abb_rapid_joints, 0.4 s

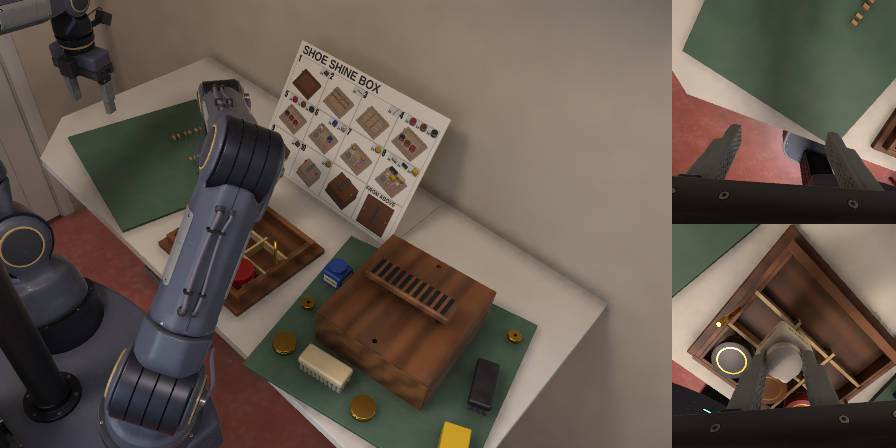R joints -31 45 16 83 -27 71 10, 430 75 1021, 0 0 -100, 72 -69 0, 34. L joints -2 0 -21 94 -19 80 -1, 356 407 1119, 0 0 -100, 26 -96 0, 80. Torso joints 530. Base. Camera -108 -627 1825, 55 44 -71, 66 -75 5
T_ROB_R: MoveAbsJ [-30.6,44.7,15.8,82.5,-27.1,71.0,9.7], vmax, fine, tool0;
T_ROB_R: g_MoveTo 33.9;
T_ROB_L: MoveAbsJ [-2.4,0.0,-21.5,94.0,-19.3,79.9,-1.4], vmax, fine, tool0;
T_ROB_L: g_MoveTo 80.4;
Set_torso [529.9];
Set_base [0.0,0.0,0.0];

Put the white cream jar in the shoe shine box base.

T_ROB_R: MoveAbsJ [-33.7,47.5,15.4,83.0,-26.9,68.1,14.7], vmax, fine, tool0;
T_ROB_R: g_MoveTo 23.9;
Set_base [0.0,-0.1,0.0];
